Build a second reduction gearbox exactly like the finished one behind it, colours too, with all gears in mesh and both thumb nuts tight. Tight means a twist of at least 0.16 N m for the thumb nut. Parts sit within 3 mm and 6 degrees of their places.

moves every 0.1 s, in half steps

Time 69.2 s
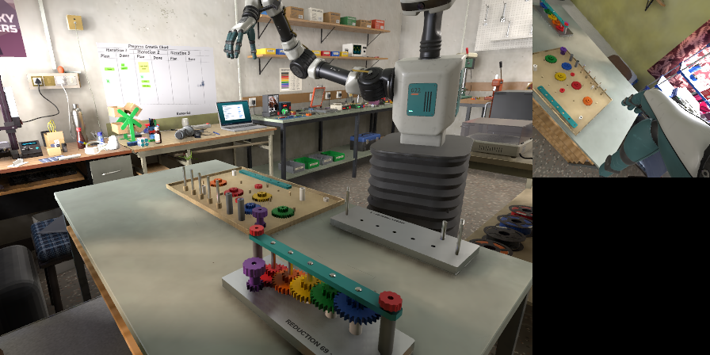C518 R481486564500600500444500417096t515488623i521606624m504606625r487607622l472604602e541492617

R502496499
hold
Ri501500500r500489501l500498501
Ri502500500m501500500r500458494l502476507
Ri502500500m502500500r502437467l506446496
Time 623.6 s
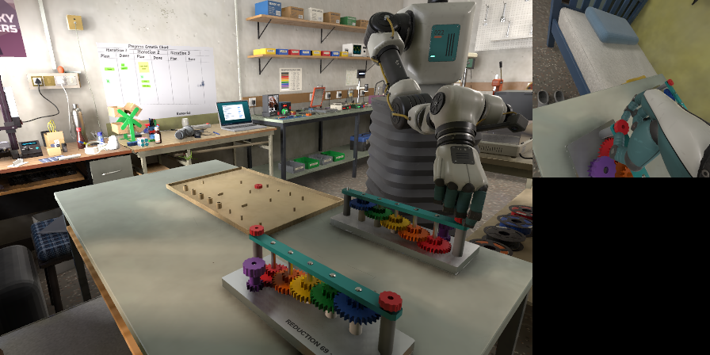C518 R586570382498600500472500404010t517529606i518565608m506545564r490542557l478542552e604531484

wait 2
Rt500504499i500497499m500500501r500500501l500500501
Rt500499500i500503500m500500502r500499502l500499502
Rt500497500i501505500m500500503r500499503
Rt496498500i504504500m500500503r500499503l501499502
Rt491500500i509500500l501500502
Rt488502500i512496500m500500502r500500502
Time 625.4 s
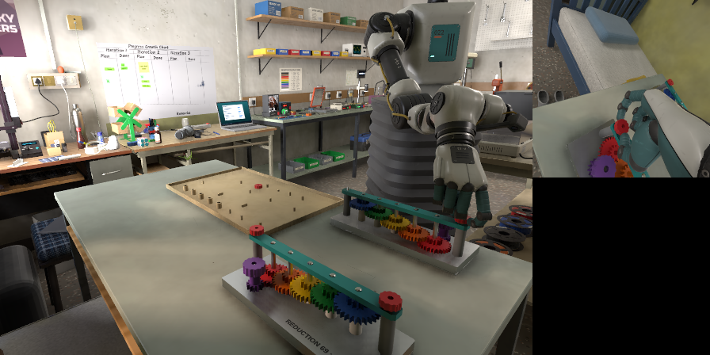C518 R586570383498600501472500404006t508533606i525563609m506545571r490540564l479541557e604531484

Rt508502497i495495497
Rt508503497i496495497
Ri496494497
Rt503498499i497499499
Rt502497499i499502499
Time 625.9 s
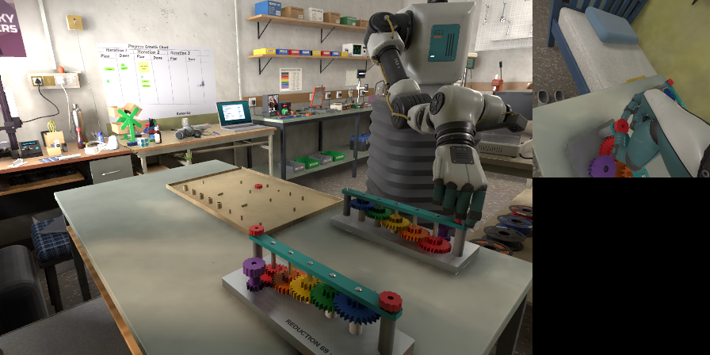C518 R586570383499600500472500404010t516530606i517565609m506545571r490540564l479541557e604531484

Rt501496499i500504499
Rt499497500i503503500
Rt493499500i507501500
Rt488502500i511497500
Rt487503500i511495500
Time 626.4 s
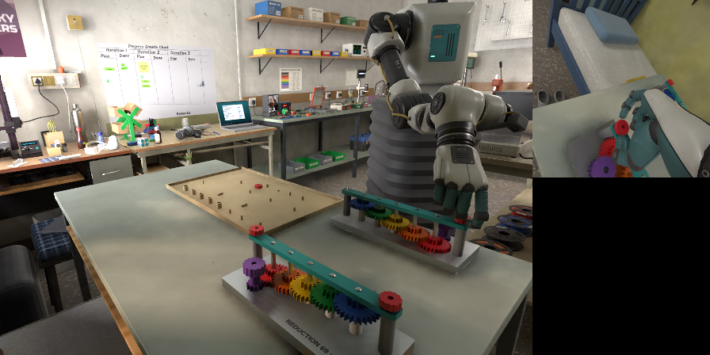C518 R586570382499600500472500404014t511527606i525568608m506545571r490540564l479541557e604531484

Rt493504500i507495500
Rt499506500i500494500
Rt504508499i496493498
Rt505508499i495493498
Rt506505499
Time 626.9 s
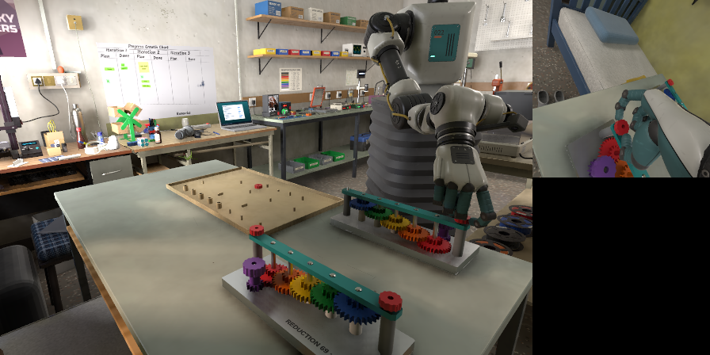C518 R586570383499600500472500404004t505534606i529561608m506545571r490540564l479541557e604531484

Rt506504499
Rt507503498i496496498
Rt507503498i495497498
Rt508503497i494497497
Rt508503497i494496497
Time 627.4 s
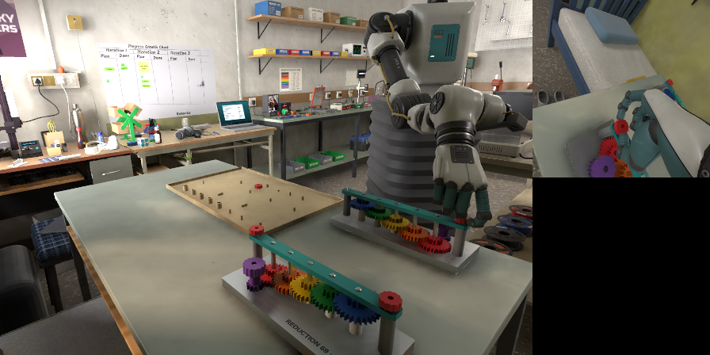C518 R586570383499600500472500404007t510532607i525564609m506545571r490540564l479541557e604531484

Rt507503497i494495497
Rt506503497
Rt505504497
Rt502498499i499501499
Rt501496500i499504500
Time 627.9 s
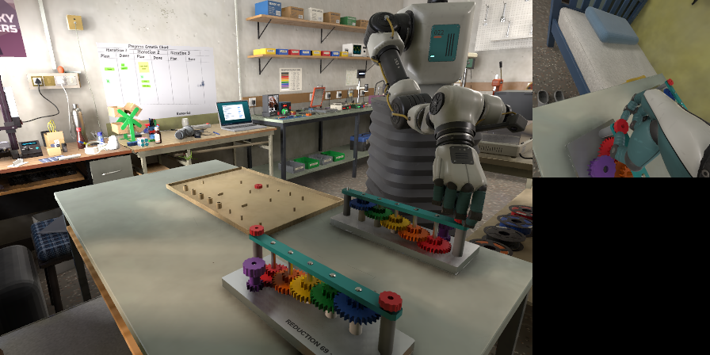C518 R585571383498600500472500404010t517530606i518565608m506545571r490540564l479541557e604532484

Rt499496500i500504500
Rt495498500i504502500
Rt490501500i509499500
Rt488503500i512496500
Rt491504500i509495500
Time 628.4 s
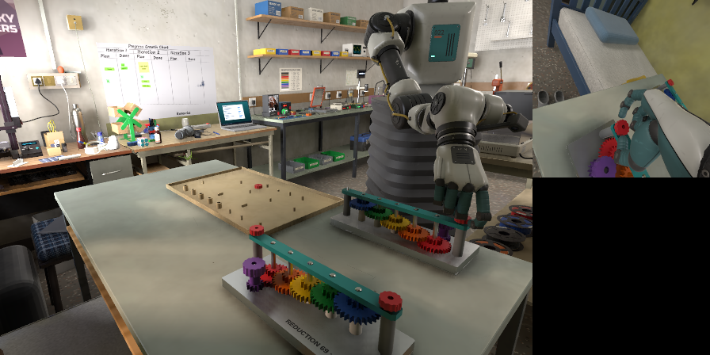C518 R586570382499600500472500404013t508528606i527567608m506545571r490540564l479541557e604531484

Rt496505499i503494499
Rt502507499i498493498
Rt505508499i496492498
Rt505505500i496495499
Rt505504499
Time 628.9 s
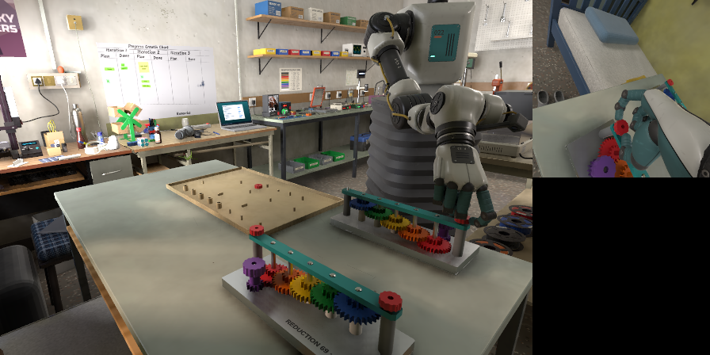C518 R586570383498600500472500404004t506534606i529561608m506545571r490540564l479541557e604531484

Rt506503498i496496498
Rt506503498i495497498
Rt508503498i495497498
Rt508502497i494496497
Rt508503497i494495497
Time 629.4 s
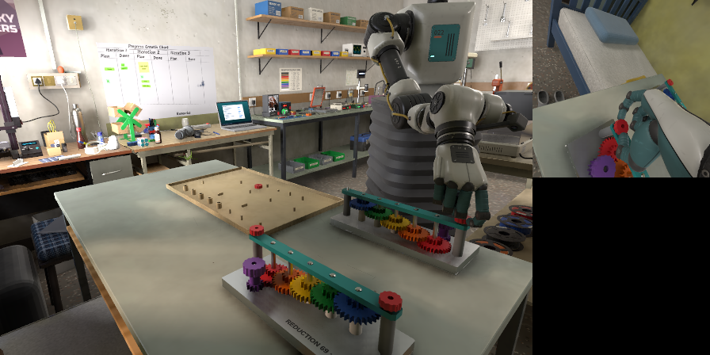C518 R586570383498600500472500404007t511533607i524565609m506545571r490540564l479541557e604531484

Rt507503497i495494497
Rt506503497
Rt503498499i498500499
Rt502497499i499503499
Rt501496500i500504500
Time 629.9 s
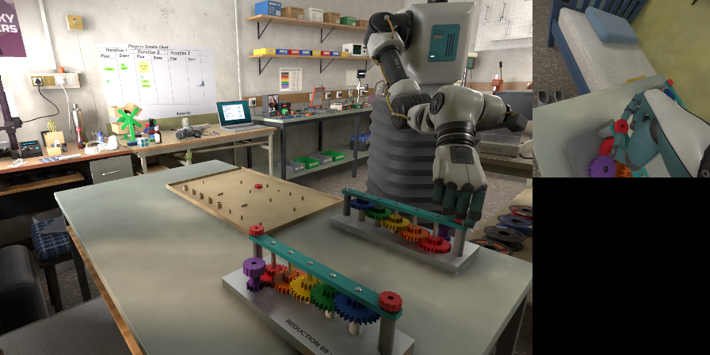C518 R585570383499600500472500404012t517529606i517566608m506545571r490540564l479541557e604531484

Rt497498500i503503500
Rt492500500i508500500
Rt488502500i512497500
Rt488503500i511495500
Rt494504500i506494500
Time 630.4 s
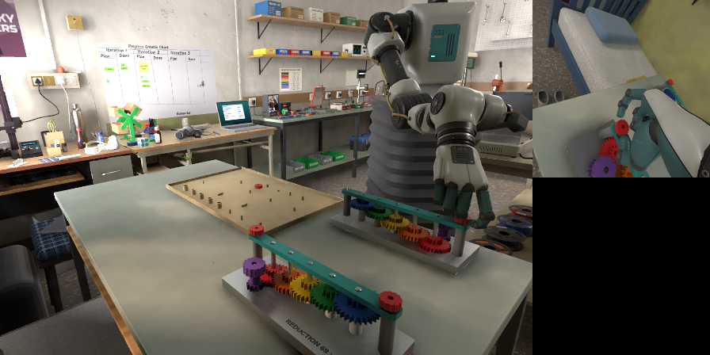C518 R586570382499600500472500404012t506529606i529566608m506545571r490540564l479541557e604531484

Rt500506499i499493499
Rt505508499i496492498
Rt506506499i495494498
hold
Rt506504499i496496498
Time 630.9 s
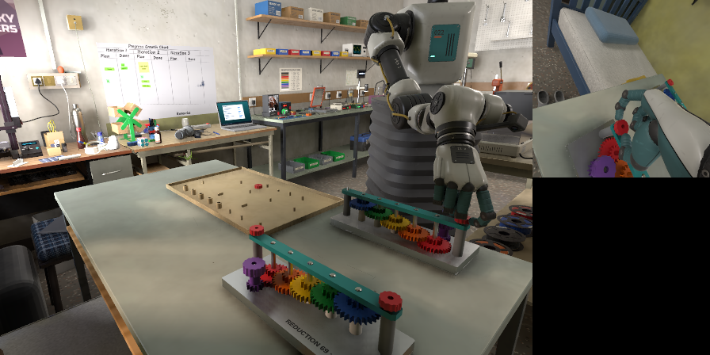C518 R586570383499600500472500404005t506533606i529561608m506545571r490540564l479541557e604531484

Rt506503498i496496497
Rt507503498i495497498
Rt508503497i494496497
Rt508503497i494495497
Rt507503497i494494497
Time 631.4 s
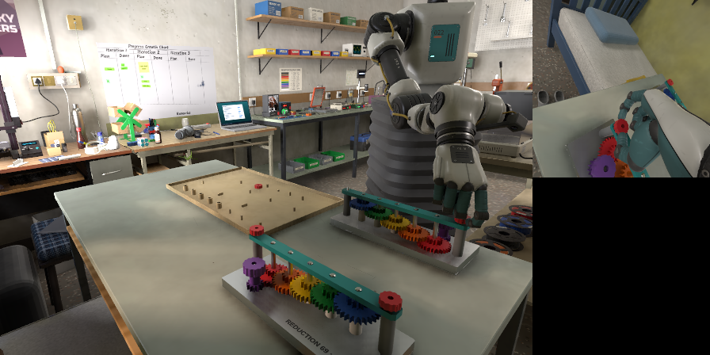C518 R586570383499600500472500404008t513532607i523565609m506545571r490540564l479541557e604531484

Rt506503497i496494497
Rt502498499i497499499
Rt501498499i499502499
Rt501497499i500504499
Rt499497500i502504500
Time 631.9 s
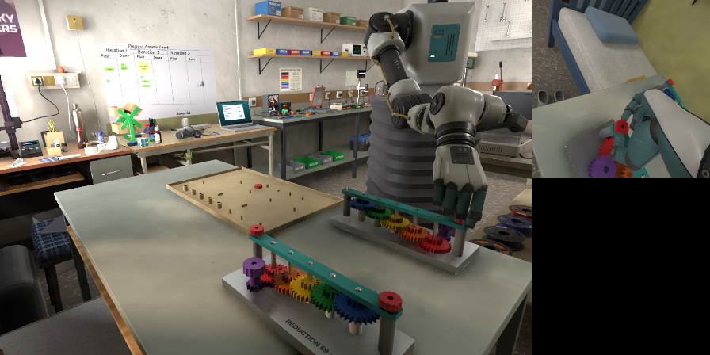C518 R586571383499600500472500404012t517528606i518567608m506545571r490540564l479541557e604531484

Rt494499500i506501500
Rt489501500i510498500
Rt487503500i511495500
Rt491504500i507495500
Rt498505500i502494500
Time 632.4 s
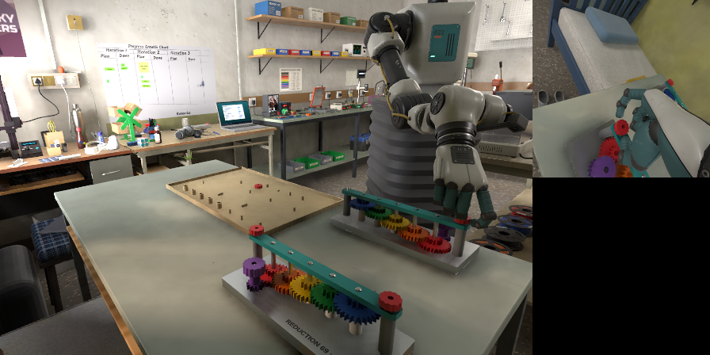C518 R586570382499600500472500404010t504529606i530565608m506545571r490540564l479541557e604531484

Rt503507499i497493498
Rt506508499i496492498
Rt505505499i496495498
Rt505504499
Rt506503498i496497498
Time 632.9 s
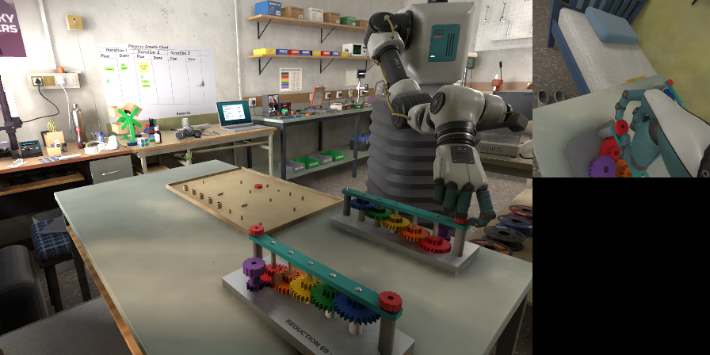C518 R586570383499600500472500404004t506533606i528561608m506545571r490540564l479541557e604531484

Rt507503498i495497498
Rt508502498i494497498
Rt508502497i494496497
Rt508503497i495495497
Rt507503497i496494497
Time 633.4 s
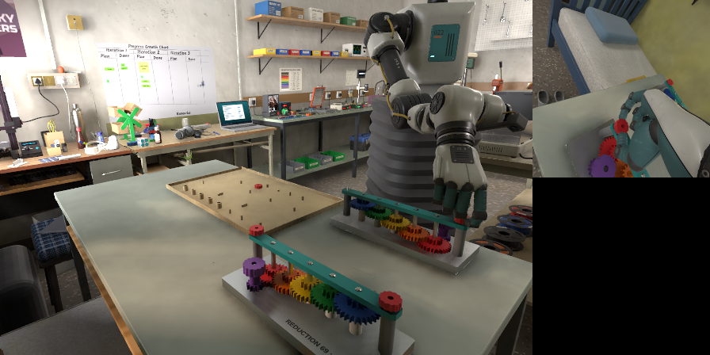C518 R586570383498600500472500404008t513532607i521566609m506545571r490540564l479541557e604532484

R502498499
Rt503498499i498500499
Rt501497499i499503499
Rt500496500i500504500
Rt496498500i504502500
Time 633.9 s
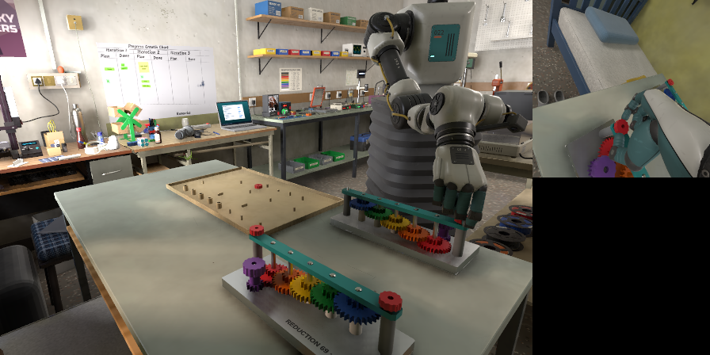C518 R586571383499600500472500404014t517528606i518568608m506545571r490540564l479541557e604531484

Rt491500500i509499500
Rt488502500i512496500
Rt489503500i510496500
Rt495505500i504495500
Rt501507499i498493499
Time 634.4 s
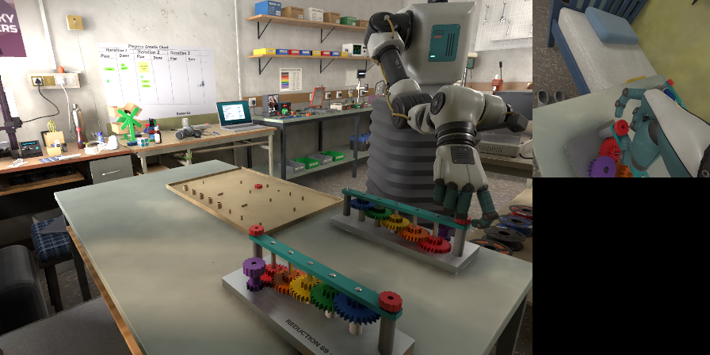C518 R586570382499600500472500404010t503530606i531564608m506545571r490540564l479541557e604531484

Rt505508499i495492498
Rt506506499
Rt505504499
Rt506503499i496496498
Rt506503498i495497497
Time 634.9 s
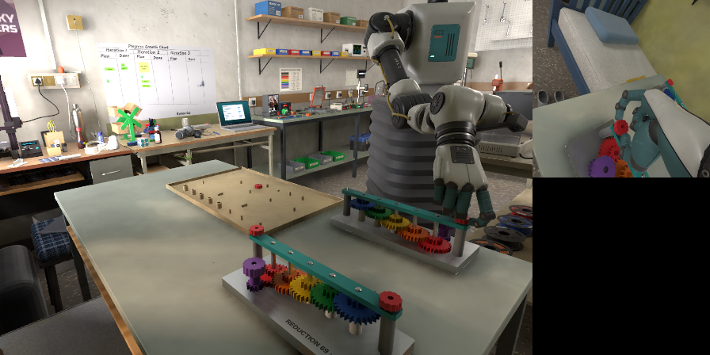C518 R586570383498600500472500404005t506533606i528561608m506545571r490540564l479541557e604531484

Rt507503498i494497498
Rt508502497i494496497
Rt508502497i494495497
Rt508503497
Ri497494497
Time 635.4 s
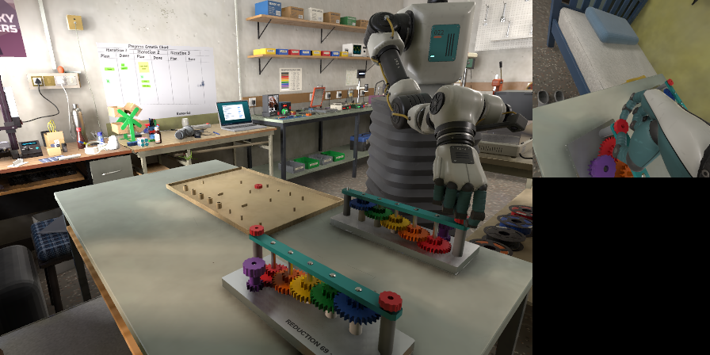C518 R586570383498600500472500404009t515531606i520565609m506545571r490540564l479541557e604531484

Rt503498499i498499499
Rt502497499i499502499
Rt501496500i500504500
Rt498498500i502503500
Rt493500500i507501500
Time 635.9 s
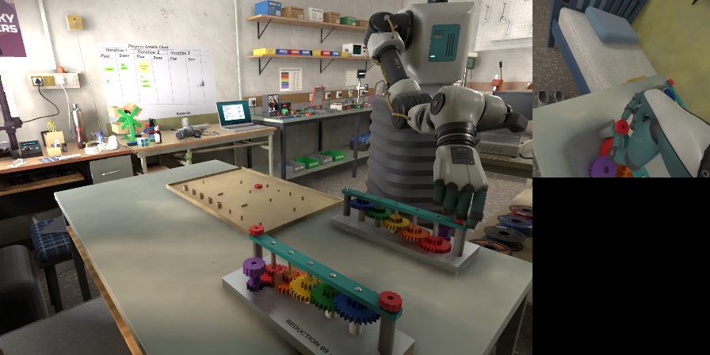C518 R586571382499600500472500404015t517527606i518568608m506545571r490540564l479541557e604531484

Rt488502500i511498500
Rt488503500i512495500
Rt493504500i507495500
Rt499505499i500494499
Rt504507499i496493498
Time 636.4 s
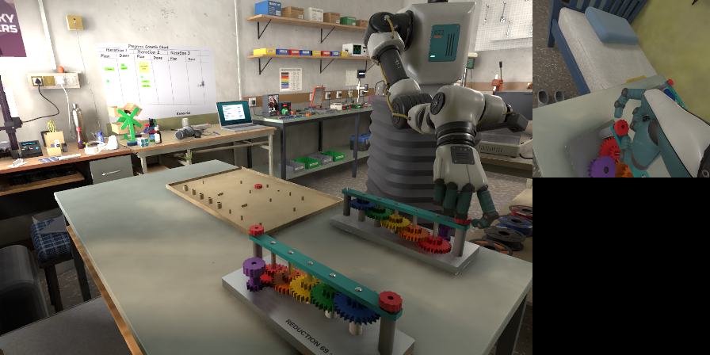C518 R586570382499600500472500404008t504531606i531563608m506545571r490540564l479541557e604531484

Rt505508499i495493498
Rt505505500
Rt505504499
Rt506503498i495496498
Rt507503498i495497498
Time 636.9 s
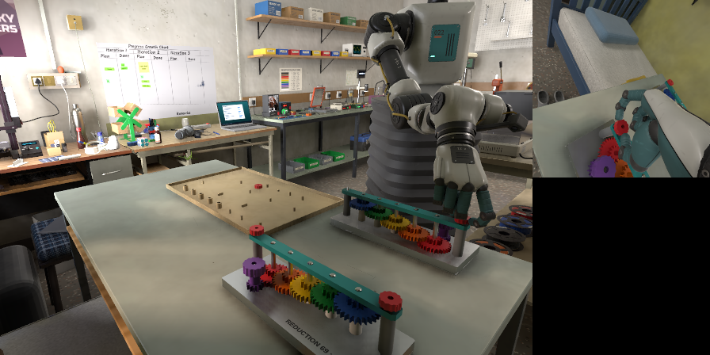C518 R586570383498600500472500404005t507533607i528561608m506545571r490540564l479541557e604531484

Rt508503498i494497498
Rt508503497i494496497
Rt508503497i494495497
Rt507503497
hold
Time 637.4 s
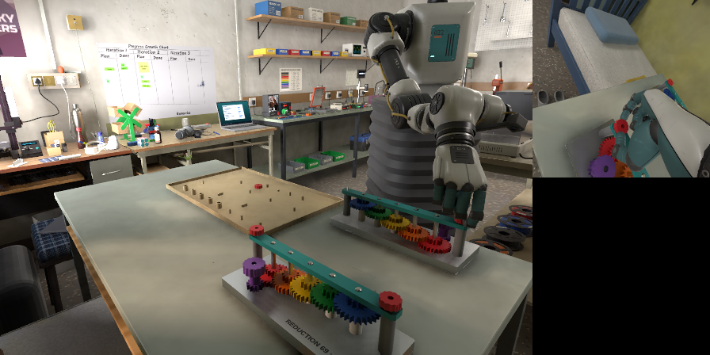C518 R585570383498600500472500404009t516531607i519565609m506545571r490540564l479541557e604531484

Rt502498499i499501499
Rt500496499i499504499
Ri500504500
Rt495498500i505502500
Rt490501500i510499500
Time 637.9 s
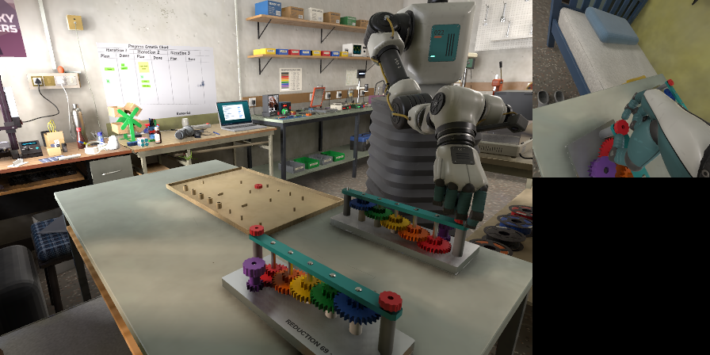C518 R586571382499600500472500404015t516527605i519569608m506545571r490540564l479541557e604531484

Rt487503500i512496500
Rt490504500i508495500
Rt497505500i503494500
Rt503507500i498493499
Rt505508499i496492498
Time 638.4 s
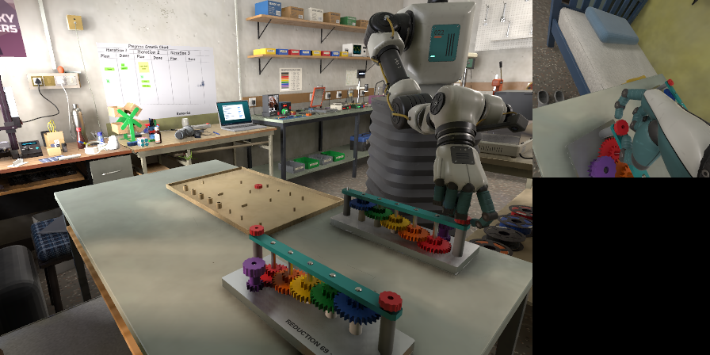C518 R586570382499600500472500404006t505533606i530561608m506545571r490540564l479541557e604531484

Rt505505499i496495498
hold
Rt506503498i496497498
Rt507503498i495497498
Rt508502498i494497498
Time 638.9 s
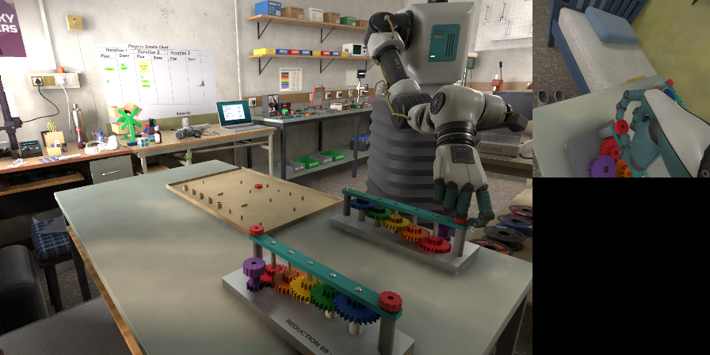C518 R586570383498600500472500404005t508533607i527562609m506545571r490540564l479541557e604531484

Rt508502497i494496497
Rt508503497i495495497
Rt507503497i495494497
Rt506503497
Rt503498499i498500499
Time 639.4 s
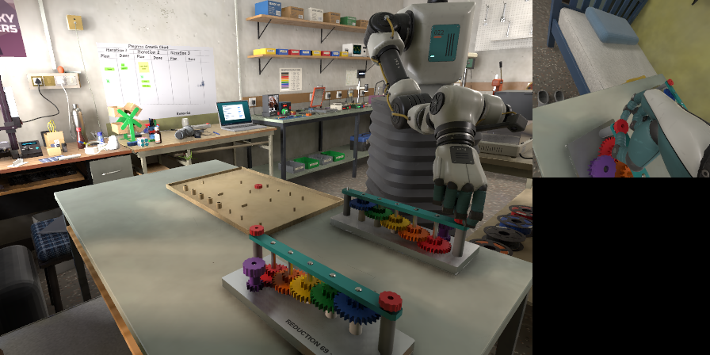C518 R586570383498600500472500404009t516531606i518565609m506545571r490540564l479541557e604531484

Rt502497499i499503499
Rt501496500i500504500
Rt498498500i503503500
Rt492500500i508500500
Rt488502500i512497500
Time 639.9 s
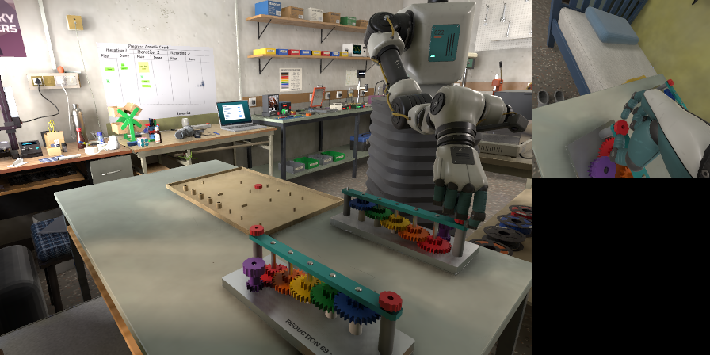C518 R586571382499600500472500404015t514527606i521569608m506545571r490540564l479541557e604531484

Rt488503500i510495500
Rt494504500i505495500
Rt500506499i499493499
Rt504508499i496492498
Rt506506499
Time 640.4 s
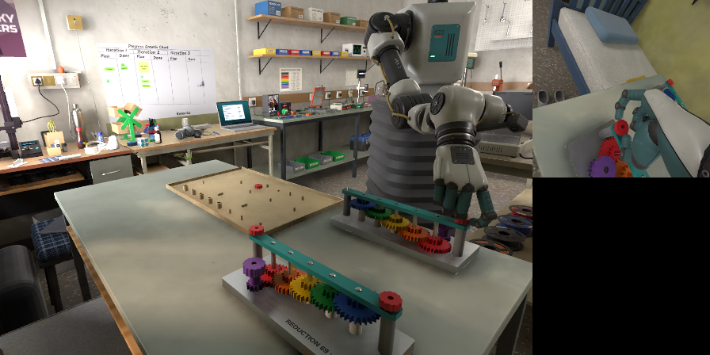C518 R586570382499600500472500404004t505533606i529560608m506545571r490540564l479541557e604531484

Ri497496498
Rt506504499i496496498
Rt506503498i495497498
Rt507503498i494497498
Rt508502498
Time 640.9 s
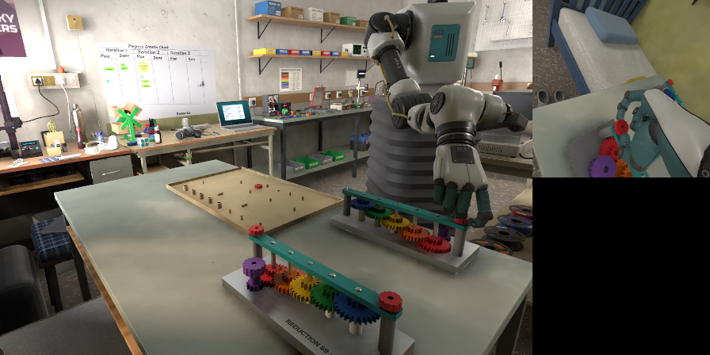C518 R586570383499600500472500404006t507533606i526563609m506545571r490540564l479541557e604531484

Rt509502497i495495497
Rt509503497i495495497
Rt508503497
Rt505498499i497499499
Rt504497499i499501499
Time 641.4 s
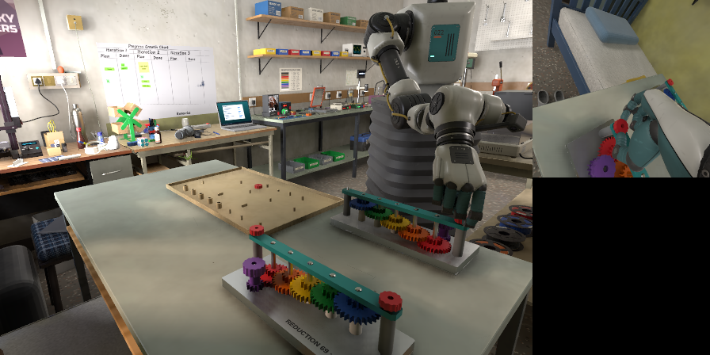C518 R585570383498600500472500404009t515531606i518565608m506545571r490540564l479541557e603531484

Rt503496500i499504500
Rt501497500i501503500
Rt495499500i506502500
Rt489501500i510498500
Rt487503500i512496500
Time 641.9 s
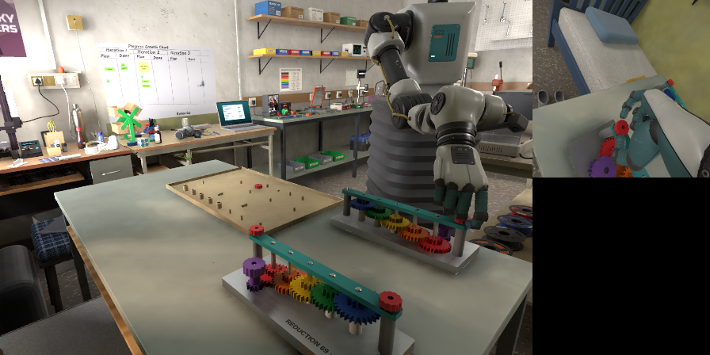C518 R586570382499600500472500404014t512527606i524569608m506545571r490540564l479541557e604531484

Rt491504500i507495500
Rt498505499i502494499
Rt503507499i497492498
Rt505508499i495492498
Rt505505500i496495499
